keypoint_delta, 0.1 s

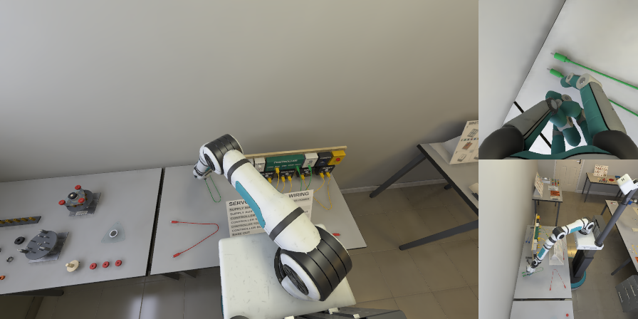R -232 1007 647, -20 87 45, -24 41 -88, 27, tips 0 32 85, 19 -6 147, -6 -10 125, -12 17 147, 18 6 101. Base. Camera 1874, 0 80 60, 100 0 0

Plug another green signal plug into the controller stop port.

R499507507499498504498503494t500496515i500500500m491491482r500500500l502501489 B500500500
